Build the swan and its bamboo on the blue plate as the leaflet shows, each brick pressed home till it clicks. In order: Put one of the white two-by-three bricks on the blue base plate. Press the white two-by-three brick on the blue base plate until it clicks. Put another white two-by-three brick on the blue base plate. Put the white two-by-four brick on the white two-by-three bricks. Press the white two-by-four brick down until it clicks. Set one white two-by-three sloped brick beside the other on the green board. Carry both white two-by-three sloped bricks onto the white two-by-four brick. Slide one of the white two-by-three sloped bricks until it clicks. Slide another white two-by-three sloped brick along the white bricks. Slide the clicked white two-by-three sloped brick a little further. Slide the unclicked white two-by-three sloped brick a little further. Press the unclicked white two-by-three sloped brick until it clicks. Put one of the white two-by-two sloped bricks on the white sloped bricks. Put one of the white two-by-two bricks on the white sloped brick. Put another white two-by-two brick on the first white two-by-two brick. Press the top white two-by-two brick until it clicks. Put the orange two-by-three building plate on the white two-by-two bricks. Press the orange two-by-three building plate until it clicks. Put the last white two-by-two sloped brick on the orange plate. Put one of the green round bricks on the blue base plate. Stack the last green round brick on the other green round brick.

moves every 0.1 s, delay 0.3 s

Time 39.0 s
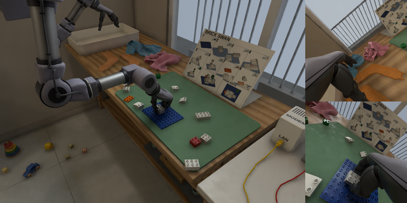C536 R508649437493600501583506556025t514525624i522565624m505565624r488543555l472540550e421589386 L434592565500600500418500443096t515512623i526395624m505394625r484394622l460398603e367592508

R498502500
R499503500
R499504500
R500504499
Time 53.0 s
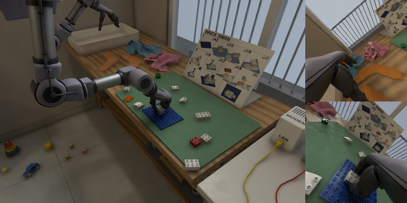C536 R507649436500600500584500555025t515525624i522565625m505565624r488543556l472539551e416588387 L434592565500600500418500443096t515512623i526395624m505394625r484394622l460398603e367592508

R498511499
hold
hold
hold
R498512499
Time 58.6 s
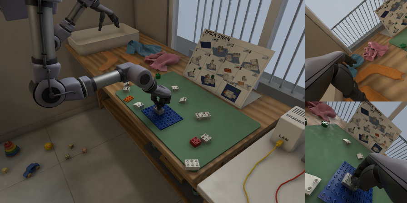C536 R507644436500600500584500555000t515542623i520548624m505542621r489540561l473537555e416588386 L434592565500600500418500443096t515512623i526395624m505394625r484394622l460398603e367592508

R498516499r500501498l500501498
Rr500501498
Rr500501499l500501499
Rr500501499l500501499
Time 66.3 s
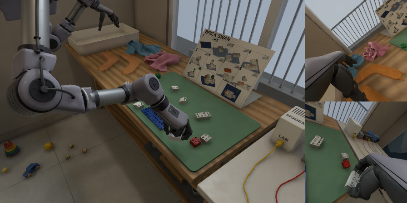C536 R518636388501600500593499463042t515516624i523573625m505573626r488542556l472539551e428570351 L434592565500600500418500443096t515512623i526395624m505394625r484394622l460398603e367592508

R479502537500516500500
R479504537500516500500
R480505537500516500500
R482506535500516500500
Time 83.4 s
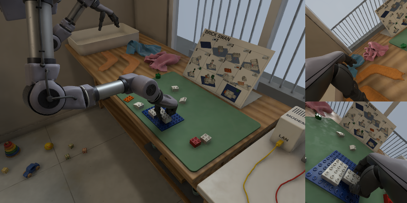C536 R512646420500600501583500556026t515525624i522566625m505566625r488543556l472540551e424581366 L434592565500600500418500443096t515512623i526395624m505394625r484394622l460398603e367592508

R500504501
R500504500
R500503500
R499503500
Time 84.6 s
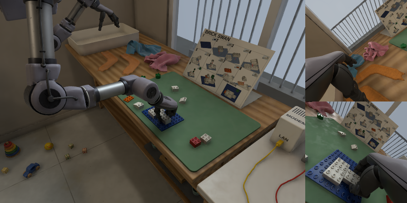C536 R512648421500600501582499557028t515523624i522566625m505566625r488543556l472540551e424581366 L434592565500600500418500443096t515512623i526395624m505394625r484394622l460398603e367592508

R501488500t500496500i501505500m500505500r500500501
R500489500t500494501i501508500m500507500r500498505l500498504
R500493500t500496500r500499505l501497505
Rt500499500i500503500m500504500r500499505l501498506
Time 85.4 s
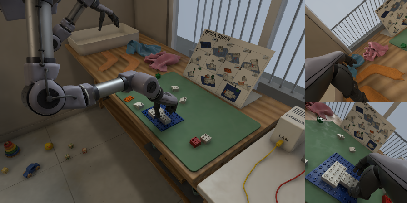C536 R512642420500600501582500557042t515518624i523575625m505575625r488541561l473538557e425579363 L434592565500600500418500443096t515512623i526395624m505394625r484394622l460398603e367592508

R501500500i499495500m500495500
Rt500504500i499495500m500495500
R501500501t500504500i499494500m500495500
Ri499494500m500495500
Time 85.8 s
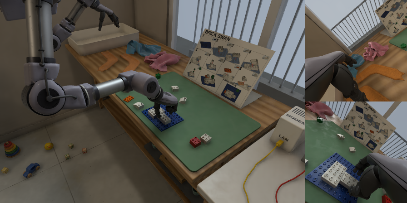C536 R512642420500600501582500557036t515521624i523572626m505572625r489540566l473538559e425579363 L434592565500600500418500443096t515512623i526395624m505394625r484394622l460398603e367592508

R501500501t500504500i499494500m500495500
Rt500504500i499494500m500495500
Rt500504500i499494500m500495500
Rt500504500i499494500m500495500
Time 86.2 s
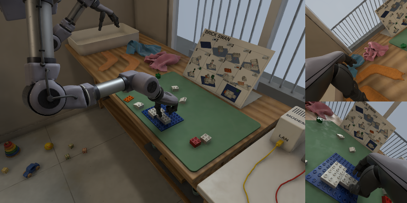C536 R512642421500600501582500557025t515525624i522565626m505566625r489540566l473538559e425579364 L434592565500600500418500443096t515512623i526395624m505394625r484394622l460398603e367592508

Rt500504500i500495500m500495500
Rt500504500m500495500
Rt500504500m500496500
Rt500505500
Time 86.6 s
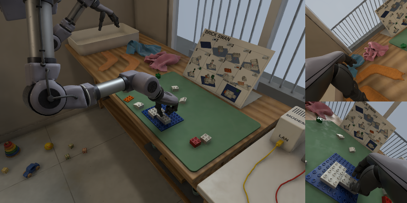C536 R512642421500600501582500557014t515530624i521558626m505560625r489540566l473538559e425580364 L434592565500600500418500443096t515512623i526395624m505394625r484394622l460398603e367592508

Rt500505500
Rt500503499i500498499m500498499
R500501500t500501500i500500499m500499500
R500502500t500501500
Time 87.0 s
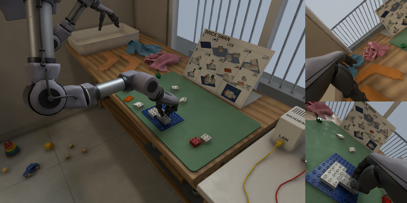C536 R512642421500600501582500557006t515535624i521556626m505556626r489540566l473538559e425580364 L434592565500600500418500443096t515512623i526395624m505394625r484394622l460398603e367592508

R500503500i500501500m500501500
R500503500
R500503500
R500505500
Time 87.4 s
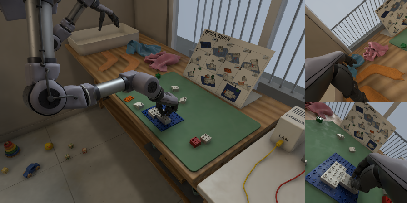C536 R512643421500600501582500557003t515537624i521555625m505555625r489540566l473538559e425580364 L434592565500600500418500443096t515512623i526395624m505394625r484394622l460398603e367592508

R499506500t500501500
R499507500
R499508500
R499509499t500502500
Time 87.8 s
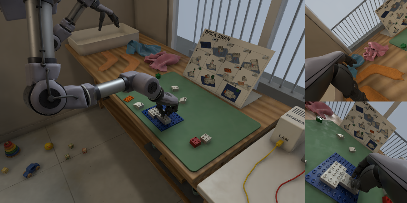C536 R513643421500600501582499557003t515537624i521555625m505556625r489540566l473538559e425580364 L434592565500600500418500443096t515512623i526395624m505394625r484394622l460398603e367592508

R499509500
R498507500
R498508499i500500501
R498509499t500499501
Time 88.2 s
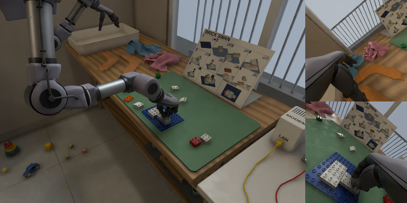C536 R513644421500600501582499557001t515540624i521555625m505556625r489540566l473538559e425580365 L434592565500600500418500443096t515512623i526395624m505394625r484394622l460398603e367592508

R498510500m500500501
R497512500t500498501
R497512499
R497513498t499498500
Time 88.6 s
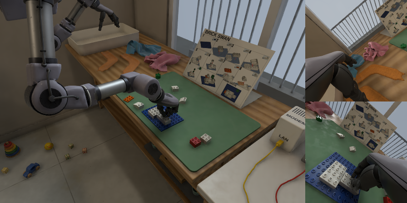C536 R513645421500600502582499557001t516540624i521556626m505556625r489540566l473538559e425581365 L434592565500600500418500443096t515512623i526395624m505394625r484394622l460398603e367592508

R497514499m500499499
R497515499
R497516498i500500499
R497517498
R499501501500500500500
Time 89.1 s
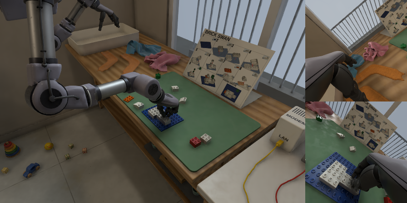C536 R513645421500600502582499557002t515538624i521555626m505555625r489540566l473538559e425581366 L434592565500600500418500443096t515512623i526395624m505394625r484394622l460398603e367592508

hold
hold
R499501500
hold
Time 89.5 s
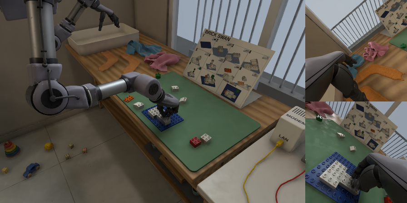C536 R513645422499600501582500557002t515538624i521555625m505555625r489540566l473538559e426581366 L434592565500600500418500443096t515512623i526395624m505394625r484394622l460398603e367592508

Rt500501500
hold
R499498499
R499494500
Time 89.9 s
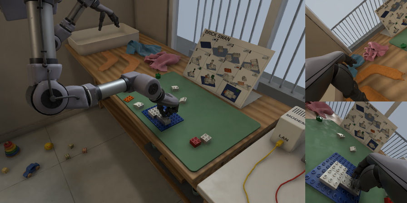C536 R513645422499600502582500557002t514538624i521555625m505555625r489540566l473538559e425581366 L434592565500600500418500443096t515512623i526395624m505394625r484394622l460398603e367592508

R500490500
R500488500
R500488500
R500489500
R500493500
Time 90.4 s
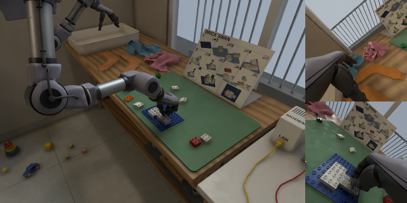C536 R513642422500600502582499557002t515539624i521555625m505555625r489540566l473538559e426580364 L434592565500600500418500443096t515512623i526395624m505394625r484394622l460398603e367592508

hold
hold
hold
R503498508500502500500t500496500i500504500m500504500
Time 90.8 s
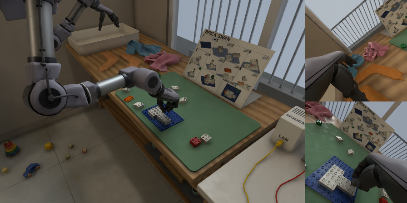C536 R513638422500600502582499557002t515539624i521555625m505555625r489540566l473538559e426578362 L434592565500600500418500443096t515512623i526395624m505394625r484394622l460398603e367592508

R505495517500504500500t500493500i501507500m500507500
R507494527500506500500t500490500i501510501m500510501
R509494534499508500500t500489500i501511501m500511501
R511494540499509500500t500488500i501511500m500511500
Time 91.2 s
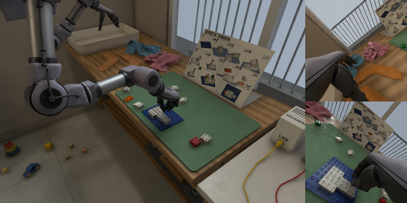C536 R514637424500600502583499556005t515537624i521557625m505557625r489540566l473538559e426580364 L434592565500600500418500443096t515512623i526395624m505394625r484394622l460398603e367592508

R513495546499510500500t500488500i501511500m500511500
R513497547499511500500t500488500i501511500m500511500
R512498547499511500500t500490500i501510500m500510500
R512500547499511500500
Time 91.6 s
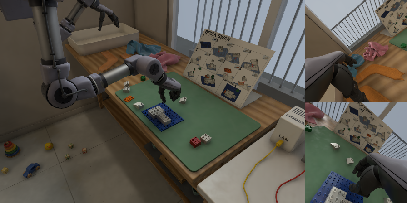C536 R519635441500600501590500543035t515522624i523572625m505572625r489540566l473538559e426591393 L434592565500600500418500443096t515512623i526395624m505394625r484394622l460398603e367592508

R512504546499510499500i500503500
R512508546500510499500
R511510543500510500500
R508507529500506500500
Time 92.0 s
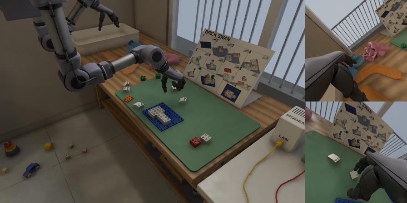C536 R524635462500600500596500528054t514513624i524582625m505581625r489540566l473538559e428591420 L434592565500600500418500443096t515512623i526395624m505394625r484394622l460398603e367592508

R503503512500502499500
hold
hold
hold
